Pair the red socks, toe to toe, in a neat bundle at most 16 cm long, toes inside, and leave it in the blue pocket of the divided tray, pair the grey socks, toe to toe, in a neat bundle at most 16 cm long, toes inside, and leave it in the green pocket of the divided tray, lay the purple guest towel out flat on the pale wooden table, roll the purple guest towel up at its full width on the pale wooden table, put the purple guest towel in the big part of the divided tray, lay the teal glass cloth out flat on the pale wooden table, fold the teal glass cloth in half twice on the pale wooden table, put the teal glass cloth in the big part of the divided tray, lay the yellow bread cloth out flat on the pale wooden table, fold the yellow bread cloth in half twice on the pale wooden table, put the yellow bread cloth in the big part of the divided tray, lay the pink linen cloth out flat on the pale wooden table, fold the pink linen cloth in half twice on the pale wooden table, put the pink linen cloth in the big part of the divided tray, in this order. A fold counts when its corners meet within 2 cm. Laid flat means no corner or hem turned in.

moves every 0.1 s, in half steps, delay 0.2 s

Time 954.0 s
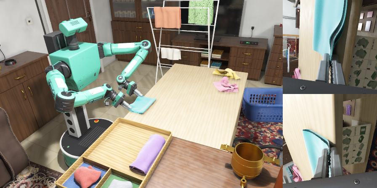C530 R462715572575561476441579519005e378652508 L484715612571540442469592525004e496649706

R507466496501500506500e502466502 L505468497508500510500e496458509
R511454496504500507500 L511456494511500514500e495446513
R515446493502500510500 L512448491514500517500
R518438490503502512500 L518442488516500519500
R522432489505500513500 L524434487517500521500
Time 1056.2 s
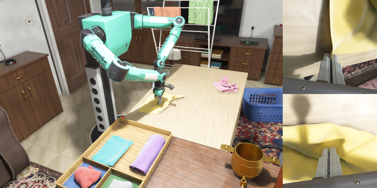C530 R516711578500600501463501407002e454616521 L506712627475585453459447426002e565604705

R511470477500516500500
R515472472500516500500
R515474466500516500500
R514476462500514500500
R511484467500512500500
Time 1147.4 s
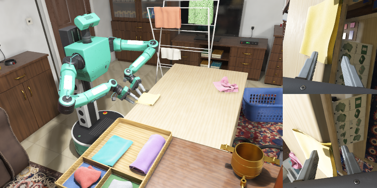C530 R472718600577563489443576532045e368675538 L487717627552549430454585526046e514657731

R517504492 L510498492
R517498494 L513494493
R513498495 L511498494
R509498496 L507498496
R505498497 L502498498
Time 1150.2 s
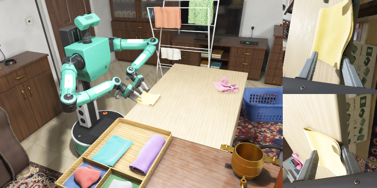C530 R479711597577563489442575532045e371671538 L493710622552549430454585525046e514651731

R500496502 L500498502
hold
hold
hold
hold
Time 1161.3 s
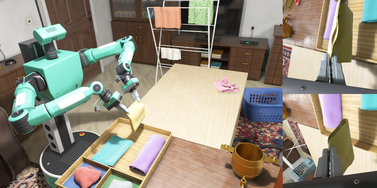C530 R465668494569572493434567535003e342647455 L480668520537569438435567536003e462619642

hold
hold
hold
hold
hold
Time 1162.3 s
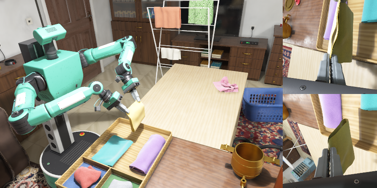C530 R465668494569572493434567535003e342647455 L480668520537569438435567536003e462619642

R511516457 L509518457
R514522450 L512522450
R513526454502502500500 L509528455
R511526465 L507528468
R506530482 L506530482
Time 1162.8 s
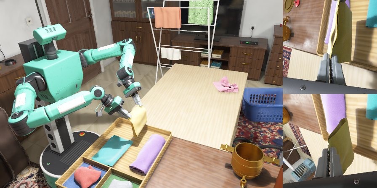C530 R468672484569572493435567535003e341650455 L483672510537569438435567536003e461623632

R505534493 L505530493
R502536498 L500534498e508516517
R500534498 L498536498
R498532498 L499528496
R498526498 L499524496
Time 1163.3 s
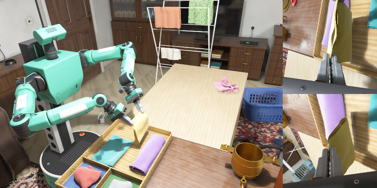C530 R470680481569572493435567536003e341654455 L484681507537569438435567536003e461627630

R498516498 L500514498
hold
hold
L496502499
hold
L498502498502500500500
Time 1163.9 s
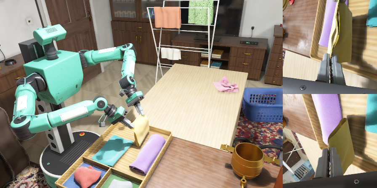C530 R470683481569572493435567536003e341655455 L484684507537569438435567536003e462629629

R497502497
R497502495
hold
hold
R496502499
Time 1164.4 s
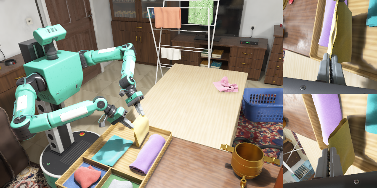C530 R470683481569572493435567536003e341655455 L484684507537569438435567536003e462629629

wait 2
R498502498
hold
R495508503 L494508501500498502500
R489516506502500502500 L493514504
R484526510503500503500 L486524509503500503500
R481534514503500505500e520500508 L480530510503500505500
R477538515503500505500 L474534512504500507500
R474536512503500505500 L476532511503500505500
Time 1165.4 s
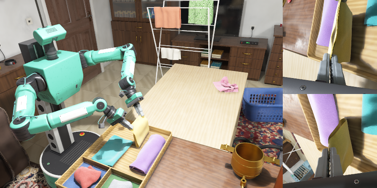C530 R468687482568573494434565537003e340657455 L483687508536571439434565537003e462631630

R470536513504500507500 L476534511503500505500
R470536515504500507500 L476534513504500507500
R471536516506500507500 L474534514506500509500
R470534515506498509500 L473534516506500509500
R468532515506498511500 L469532517506500509500
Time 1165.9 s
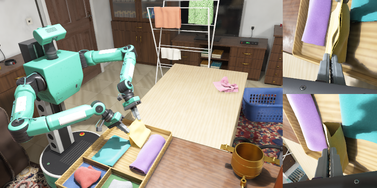C530 R461696486564577496430560539003e337659454 L477696512532574441430560538003e463634631

R466532515506500511500 L469532519506500511500e508508529
R467528517506500511500 L469530517506500511500
R469524517506500511500 L471528516506500511500
R472522514504500509500 L473526516506500509500
R474522512504500507500 L476522513504500507500
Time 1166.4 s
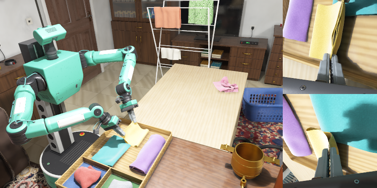C530 R454704491557582500425552541003e334661453 L470704516525580445425551541003e464636632

R473520510504500507500 L476520511503500505500
R475520507504500507500 L476518511503500505500
R480516504503500505500 L479514509503500505500
R484512503503500503500 L487510505503500503500
L492506502
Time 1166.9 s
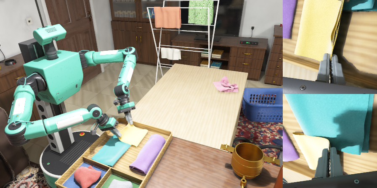C530 R448709494551586503422545543003e332663453 L464709520520583448422545542003e465638634

hold
hold
R498502498
R498502498500500500514 L498500500500500500512
R500500498500500500513 L500500498502500500500
R500496498498500500513 L500498498502500500511
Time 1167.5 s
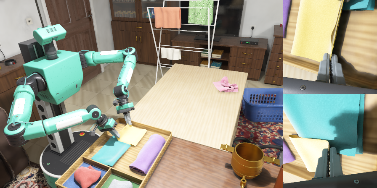C530 R447710495551586504421544543003e332663453 L463710520519584448421544543003e465638634

R493494504 L490496500
R481494508 L481494506
R475492509 L475492509e506490529
R475488507502500502506 L474486512502500502506
R479476509503500505500 L478474511503502505500
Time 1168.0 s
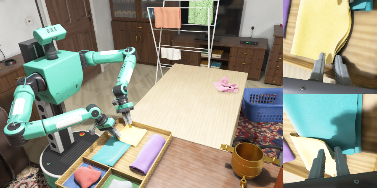C530 R445708496550586503421544543018e330662452 L461709521519584449421544543019e464637634

R485462507504500509503 L483460508504502509503
R493446504504500511500 L491446504506500511500
R497440497504500511500 L494440501510498510500
R502438491505502513500 L501436496512498510500
R508438490505502515505e561456516 L509434492513498512505e496472511
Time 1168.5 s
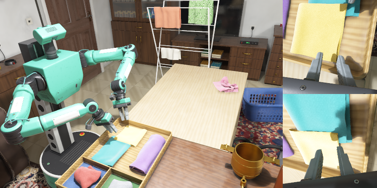C530 R441699497544589506419538544027e331656452 L457699524513587452419537545028e464631635

R520434488503500516500 L520430490513498512500e495474507
R526434486503500516500 L528432486512498510500e494480501
R526442486503502514500 L528444486510498508500e496488499
R520456490502502510500 L520460488509500506500
R509476494501500506500 L510476492
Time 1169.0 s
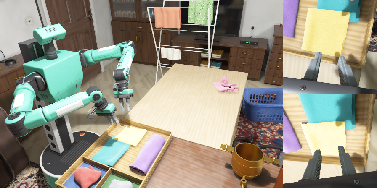C530 R446682495532594509415525546032e341647455 L462681521505592462415524547033e461624630

R501492496500500502505 L503492495502500502504
hold
R498502498500500498497 L498502498
hold
R496502501500500500500
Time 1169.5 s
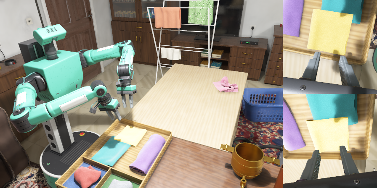C530 R448677493529595509414521547037e344645456 L464677520503594466414520548037e460623628

hold
L498502498500500498503
hold
hold
hold
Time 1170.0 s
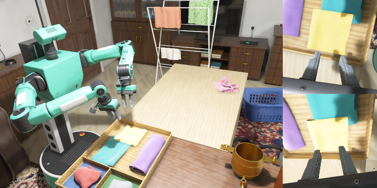C530 R448677494529595509414521547034e344645456 L464677520503594465415521548037e460623628

L498500498500500500503
L498502498500500500503
L497502495500500500494
hold
L497502497
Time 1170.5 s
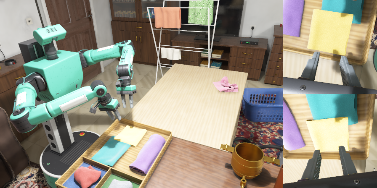C530 R448677494529595509414521547034e344645456 L464677520503594465415521548034e460623628

hold
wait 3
R498500498 L498500498
R498492498e527480513 L498490498e509494525
R498476498e527466513 L498476498e509480525
R498458498e527454513 L498458498e509466525
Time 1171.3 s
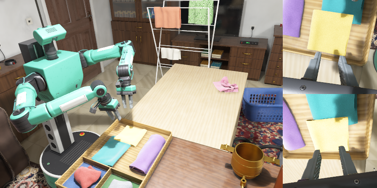C530 R448677494529595509414521547034e344645456 L464677520503594465415521548034e460622628

R496448499e529448512 L496448499e509460525
R498448498e529444512 L498446498e509458525
R498452498e527444513 L498452498e509460525
R498458498e527448513 L498458498e510462527
R498458498e527450513 L498458498e510462527
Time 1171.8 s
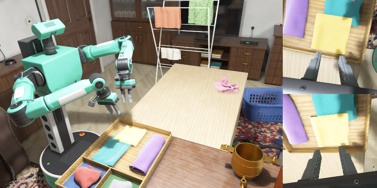C530 R448665493529595509414521547034e344633456 L464665520503594465415521548034e460611628

R496456499e529448512 L498456498e510462527
R496460499e529450512 L498460498e510462527
R496474499e527458513 L498474498e512470526
L498490498
hold
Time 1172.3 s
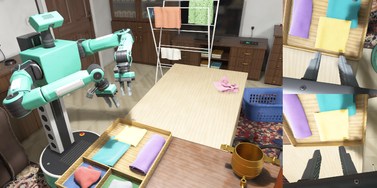C530 R448654494529595509414521547034e344622456 L464654520503594465415521548034e460599628

hold
hold
hold
hold
B503505500
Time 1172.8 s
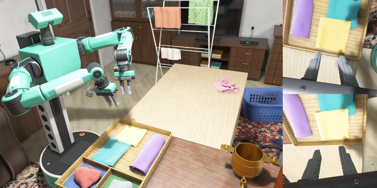C530 R448653493529595509414521547034e343621456 L464654520503594465415521548034e460599628

B508513500
R502502502 B513522499
B518529500
B522537500
B526543500
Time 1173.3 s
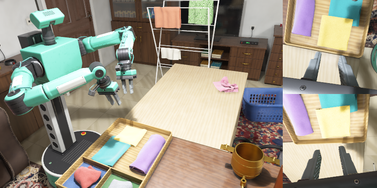C530 R454653497529595509414521547034e352621461 L470654523503594465415521548034e468599632

B529549500
B532554500
B535557500
B537560499
B538561500
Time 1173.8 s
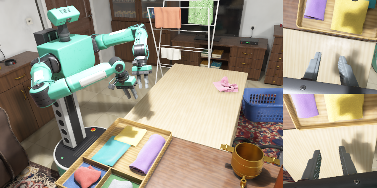C530 R477653510529595510414522547034e380621476 L493653536504594466415521548034e495600648

B538563501
B537562501
B535561500
B534557499
B532552500
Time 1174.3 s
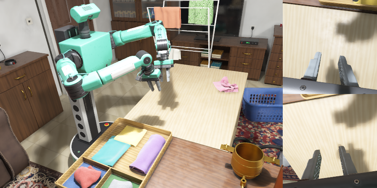C530 R512653530529595509414521547034e414620495 L528654556503594465414521547034e528599669

B529547500
B524541500
B521535500
B516527500
B512519500
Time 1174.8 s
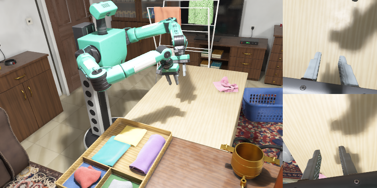C530 R537654543529595509414521547034e437620508 L553654569503594465415520548034e552599682

B506511500
hold
hold
L494496501
hold
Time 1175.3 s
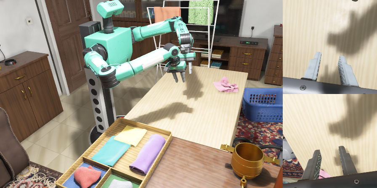C530 R544654548529595509414521547034e443620511 L560654573503594465415521548034e557599686

hold
hold
hold
hold
L509502514500494502504
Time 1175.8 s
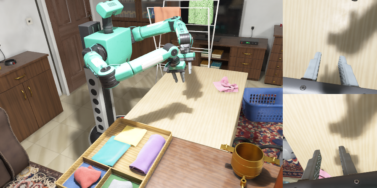C530 R544654547529595509414521547034e443620512 L560654573503594465415521548034e557599686

L522506528500486502500
L534512544503476503500
L542514554503470505500
L545518560504466507500e508502539
L547518557503466505500
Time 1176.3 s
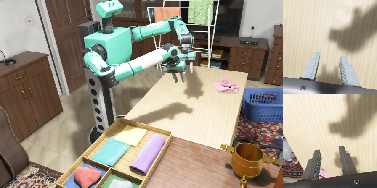C530 R544654547529595509414521547034e443620511 L565656579506594467409518537038e559600692

L547518555503466505500
L546520554503466505505
L547520555504466507500
L547516557504466507503e504504530
L549516559505466505500e502502528
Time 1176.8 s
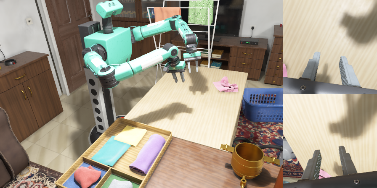C530 R544654547529595509414521547034e443620511 L577661593510596472401512508038e561601702

L549516557505468505504e503504526
L547518555503468505500e503510524
L547520557503466505503e503510524
L545520560503466505500e503512524
L545514560503466505500
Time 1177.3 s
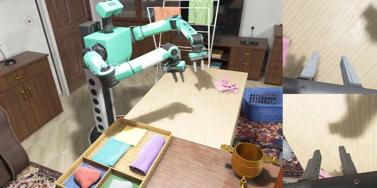C530 R544654547529595509414521547034e443621512 L590666608511597479403507479044e561602710

L546516562503466505500
L545518560506466507500
L545518558506466507500
L545520556503468505503e501510512
L543520556503468505500e501508512
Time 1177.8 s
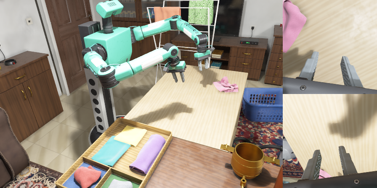C530 R544654547529595509414521547034e443620511 L602671623511598486413503450044e562605717

L541518559503466505500e502510510
L543518558503466505500
L545518556505466505503
L547516557505466505500
L544514554503468505500
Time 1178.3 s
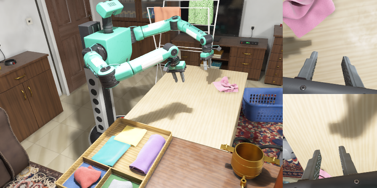C530 R544654547529595509414521547034e443620511 L614677638509599492432500427050e562607721

L535514548503474503500e502512498
L524510534503480503500e501506494
L512502518
hold
hold
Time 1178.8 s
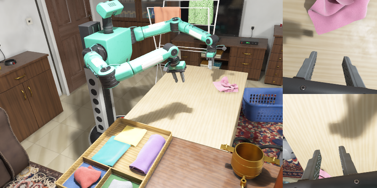C530 R544653547529595509414521547034e443620511 L624681649506600496451500413050e562609722

L498498500
hold
hold
L498496502
L497496505
hold
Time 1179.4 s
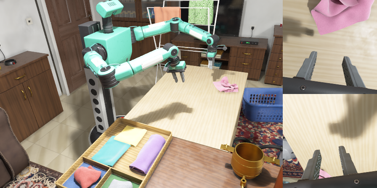C530 R544654547529595509414521547034e443620511 L624681649506600497451500413050e562609722

hold
L498496500
hold
L502504500500502500503
L510522500500506500500
L519542502500510502493
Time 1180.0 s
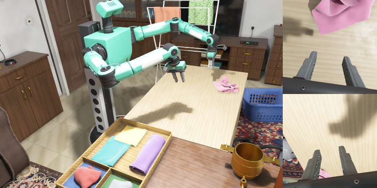C530 R544654547529595509414521547034e443620511 L624681650506600497451500413053e562610723

L529558502503516503500
L533564501503520503500
L531564502503524503500
L525558503503524503495
L518552500503522503500e500540445
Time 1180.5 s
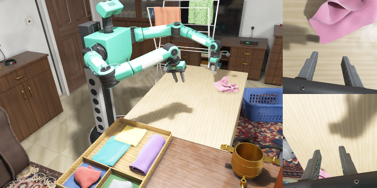C530 R544654547529595509414521547034e443620511 L632695650502600498438500421046e564620714

L514546497502518502500
L511540496
L509536496500504500500
L506534499
L504530499
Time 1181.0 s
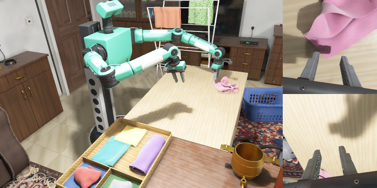C530 R544654547529595509414521547034e443620511 L636708649500600499429499430041e564629704

L502520498
L500512500
hold
L496498501
hold
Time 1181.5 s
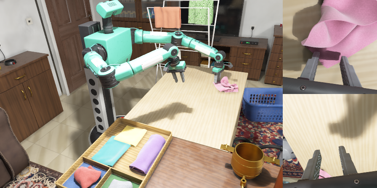C530 R544654547529595509414521547034e443620511 L637713649500600499429499430041e563633701

hold
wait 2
L497502503
L495508503
L495510503
L494508501
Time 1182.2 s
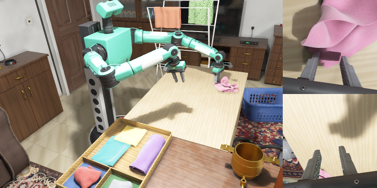C530 R544654547529595509414521547034e443620511 L637714649500600499429500430041e563634701

L494508501
L494508501
L494510501502500500500
L495510503
L496498501500500500500
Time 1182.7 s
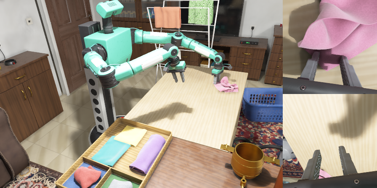C530 R544654547529595509414521547034e443620511 L637717649500600500429500430041e563635701

hold
hold
hold
L497498503
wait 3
L497500503
